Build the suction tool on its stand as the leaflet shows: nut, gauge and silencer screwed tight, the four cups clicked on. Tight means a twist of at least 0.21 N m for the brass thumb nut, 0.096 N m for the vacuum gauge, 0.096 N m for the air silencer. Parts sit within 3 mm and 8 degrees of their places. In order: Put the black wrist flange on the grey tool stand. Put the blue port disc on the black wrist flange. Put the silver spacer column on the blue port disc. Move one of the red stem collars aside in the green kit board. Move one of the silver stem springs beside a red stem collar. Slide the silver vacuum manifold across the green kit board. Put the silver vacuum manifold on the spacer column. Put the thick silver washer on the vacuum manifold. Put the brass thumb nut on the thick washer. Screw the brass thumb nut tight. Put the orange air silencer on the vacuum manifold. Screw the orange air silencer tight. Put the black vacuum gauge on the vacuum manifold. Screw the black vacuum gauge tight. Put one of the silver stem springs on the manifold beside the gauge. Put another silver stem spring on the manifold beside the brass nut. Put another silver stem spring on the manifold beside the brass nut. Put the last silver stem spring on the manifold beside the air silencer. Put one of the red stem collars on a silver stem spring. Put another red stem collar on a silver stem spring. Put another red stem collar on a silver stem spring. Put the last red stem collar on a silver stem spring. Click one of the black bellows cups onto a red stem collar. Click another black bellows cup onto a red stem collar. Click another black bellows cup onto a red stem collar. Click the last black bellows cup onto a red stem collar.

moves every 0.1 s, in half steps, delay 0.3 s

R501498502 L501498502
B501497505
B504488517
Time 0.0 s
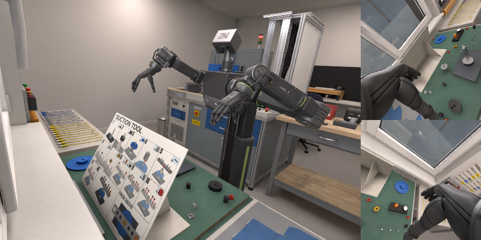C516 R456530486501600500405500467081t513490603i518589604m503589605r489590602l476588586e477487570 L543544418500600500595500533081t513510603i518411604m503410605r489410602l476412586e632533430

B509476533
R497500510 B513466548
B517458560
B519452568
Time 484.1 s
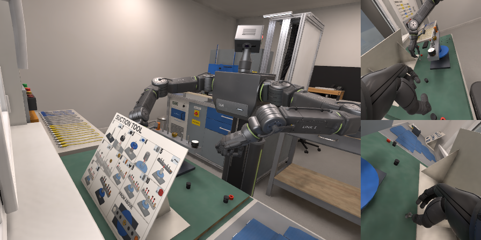C516 R468599432501600501533501406021t512523604i520557605m505556605r492534555l482533550e472528522 L548572404505596526598501478017t514481590i514440592m505463562r492466555l482467550e641528395

hold
R499498504
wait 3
R501516502
R501534502498500501500
R499548502
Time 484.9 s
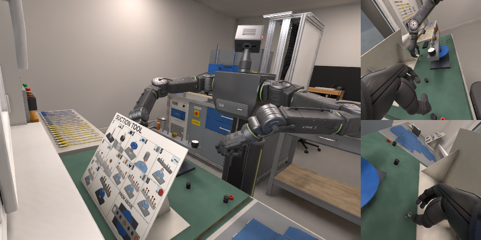C516 R467599433501600501533501406021t512523604i520557605m505556605r492534555l482533550e472528522 L548572404505596526598501478017t514481590i514440592m505463562r492466555l482467550e641528395

R498548501
R498538501
R499526502
R499518502
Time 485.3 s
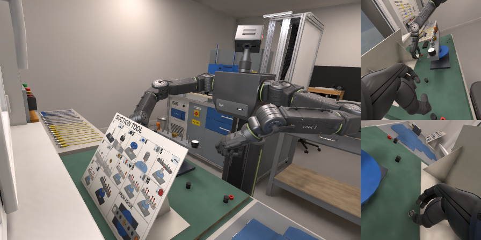C516 R467603433500600500533500406021t512523604i520557605m505556605r492534555l482533550e473531521 L548572404505596526598501478017t514481590i514440592m505463562r492466555l482467550e641528395

R501514504
R501510504
hold
hold
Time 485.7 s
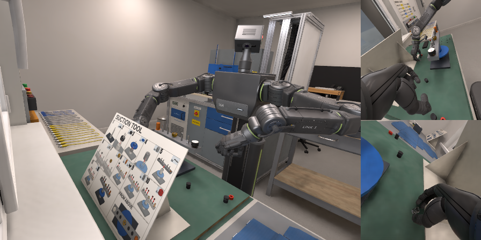C516 R467609432500600500533500406021t512523604i520557605m505556605r492534555l482533550e474535520 L548572404505596526598501478017t514481590i514440592m505463562r492466555l482467550e641528395

hold
Rt500503500i500497500m500497500
Rt500505500i500495500m500495500
R502498501i500495500m500495500
Rt500504500i500495500m500494500
Rt500504500i500495500m500495500
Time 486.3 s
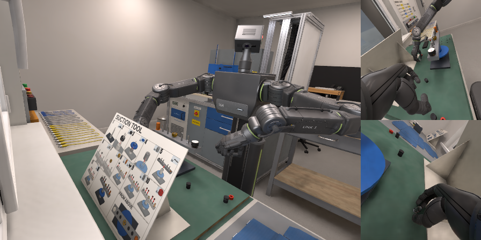C516 R467610433500600500533500406021t512523604i520556605m505556605r492534555l482533550e474536520 L548572404505596526598501478017t514481590i514440592m505463562r492466555l482467550e641528395

Rt500504500i500495500
Rt501502499i499498499m500498499
Rr500500499l500500499
Rt501502499i499500499r500501498l500500498
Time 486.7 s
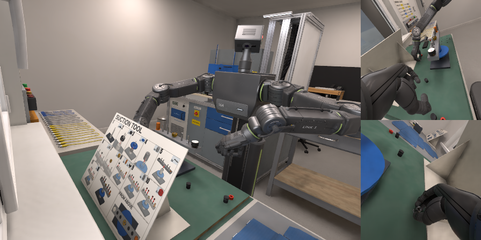C516 R467610432500600500533500406009t512528604i520550606m505549606r492534555l482533550e474536520 L548572404505596526598501478017t514481590i514440592m505463562r492466555l482467550e641528395

hold
Rt500502500
hold
hold
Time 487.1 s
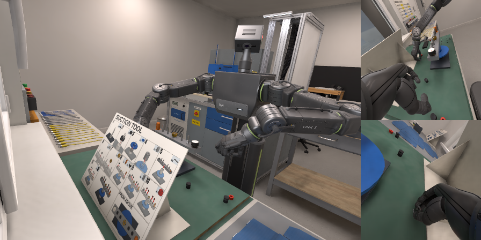C516 R467610432500600500533500406008t513528604i520549605m505548605r492534554l482533549e474536520 L548572404505596526598501478017t514481590i514440592m505463562r492466555l482467550e641528395

hold
hold
hold
R501496502
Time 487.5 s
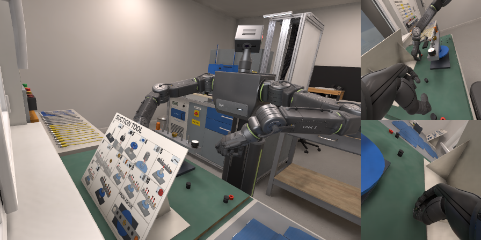C516 R467610432500600500533500406008t513528604i519550605m505548605r492534553l482533548e474536520 L548572404505596526598501478017t514481590i514440592m505463562r492466555l482467550e641528395

R501490504e499490498
R501482504t499503499i500499500m501500500l501501499
R501472504
R501468502
R499464502
R501466502
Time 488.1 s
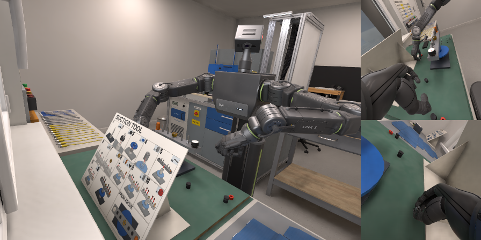C516 R467609433500600500533500406008t512529604i520550605m506548605r492535553l482533548e474535520 L548572404505596526598501478017t514481590i514440592m505463562r492466555l482467550e641528395

R501474502t500501500m499498499
hold
hold
hold
